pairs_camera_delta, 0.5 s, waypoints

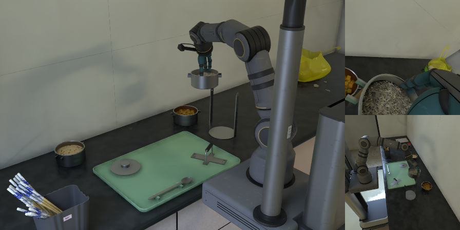R 126 -168 1618, 1 89 45, 35 -42 83, 78, tips 11 -2 105, 20 88 105, 5 88 106. Base. Camera 819, -1 -90 -43

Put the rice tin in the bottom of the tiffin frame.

position x=+61 y=+12 z=+0 rotation rx=+0.7 ry=+24.6 rz=+11.0 grip=+3 thumb thumb_x=+3 thumb_y=-35 thumb_z=-18 index index_x=+1 index_y=+10 index_z=-5 middle middle_x=-2 middle_y=+29 middle_z=-12 | base forward=+0 left=+0 turn_left=+0.0
